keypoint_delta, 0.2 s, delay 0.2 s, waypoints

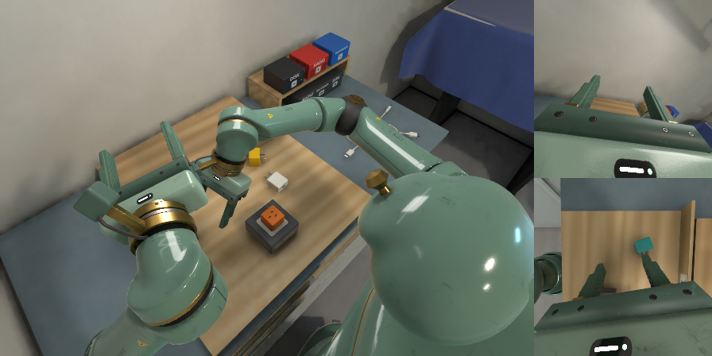R -117 585 345, -32 88 -35, -82 -8 56, 64. L -168 299 279, -42 0 91, 88 -23 41, 77. Base. Camera 737, 1 80 60, 100 -1 0

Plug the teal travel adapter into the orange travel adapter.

R445504470541522551534523541 L500500499500502501499501501 B500500500
